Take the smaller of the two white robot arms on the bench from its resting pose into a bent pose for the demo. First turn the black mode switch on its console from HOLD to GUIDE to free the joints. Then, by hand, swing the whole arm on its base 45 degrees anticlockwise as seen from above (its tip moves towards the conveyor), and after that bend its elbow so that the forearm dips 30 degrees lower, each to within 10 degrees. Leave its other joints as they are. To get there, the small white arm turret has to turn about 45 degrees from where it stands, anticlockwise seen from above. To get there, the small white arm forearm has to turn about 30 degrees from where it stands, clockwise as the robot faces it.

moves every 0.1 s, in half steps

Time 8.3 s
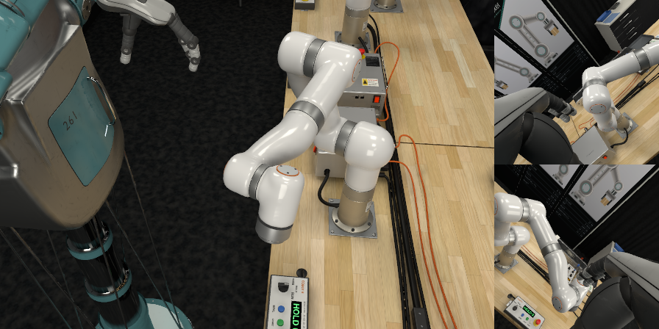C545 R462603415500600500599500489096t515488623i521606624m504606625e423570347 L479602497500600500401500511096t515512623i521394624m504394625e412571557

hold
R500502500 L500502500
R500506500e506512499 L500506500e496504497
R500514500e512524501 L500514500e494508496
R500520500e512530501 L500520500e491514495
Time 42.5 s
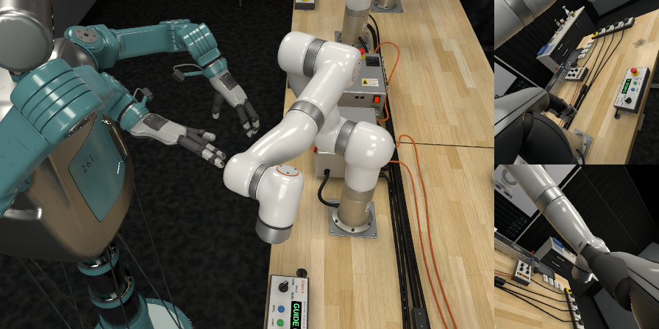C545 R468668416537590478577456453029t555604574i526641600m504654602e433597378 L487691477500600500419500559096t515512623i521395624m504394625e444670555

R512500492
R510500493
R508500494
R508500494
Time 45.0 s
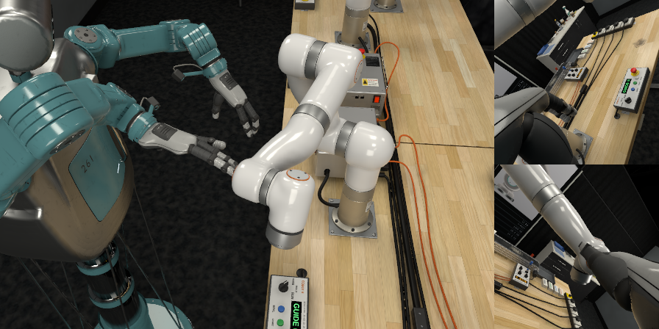C545 R474668409539589478578455456029t555604574i526641600m504653602e431597370 L487691478500600500419500559096t515512623i521395624m504394625e444670555

Ri500502497m500501499
hold
Ri500501499m500501499
Ri500500499
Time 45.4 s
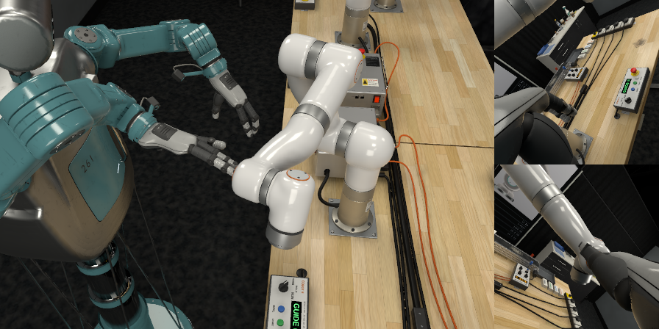C545 R474668409539589478578455456029t555604574i526641600m504653602e432597370 L487691478500600500419500559096t515512623i521395624m504394625e444670555

Rm500501498
Ri501502498
Ri501503497m500501499
hold
hold
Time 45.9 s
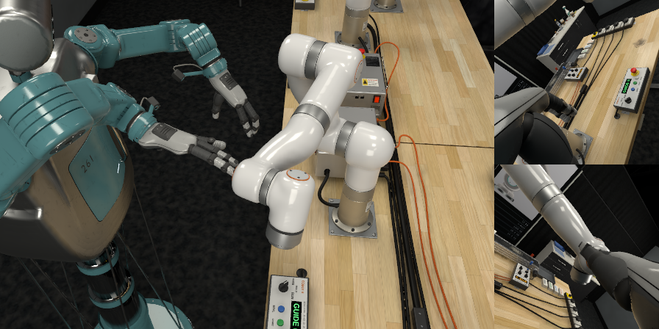C545 R474668409539589478578455456030t555604574i527644597m504654602e432597370 L487691478500600500419500559096t515512623i521395624m504394625e444670555

Ri500500499
hold
Ri499500500
hold
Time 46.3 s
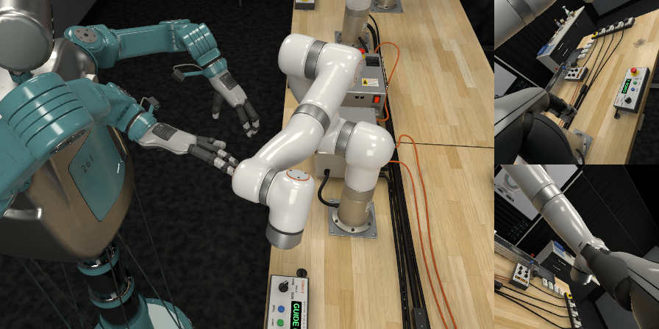C545 R474668409539589478578455456030t555604574i527644596m504653602e432597370 L487691478500600500419500559096t515512623i521395624m504394625e444670555

Ri500500501
hold
hold
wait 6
Rm500500499
